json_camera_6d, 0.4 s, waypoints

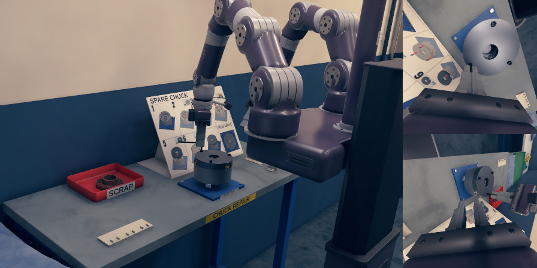R 161 -25 1549, -52 80 -30, -43 -55 -72, 21. L -4 29 1464, -7 95 30, 8 30 -95, 4. Base. Camera 616, 7 -95 -30
{"right": {"position": [0.161, -0.025, 1.549], "rotation": [0.737, 0.250, -0.628, -0.427, -0.547, -0.720], "gripper": 0.021}, "left": {"position": [-0.004, 0.029, 1.464], "rotation": [0.995, 0.038, 0.097, 0.081, 0.302, -0.950], "gripper": 0.004}, "base": [0.000, 0.000, 0.000]}

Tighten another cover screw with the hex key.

{"right": {"position": [0.161, -0.025, 1.549], "rotation": [0.737, 0.250, -0.628, -0.427, -0.547, -0.719], "gripper": 0.021}, "left": {"position": [-0.004, 0.029, 1.467], "rotation": [0.981, 0.121, -0.150, -0.179, 0.281, -0.943], "gripper": 0.000}, "base": [0.000, 0.000, 0.000]}
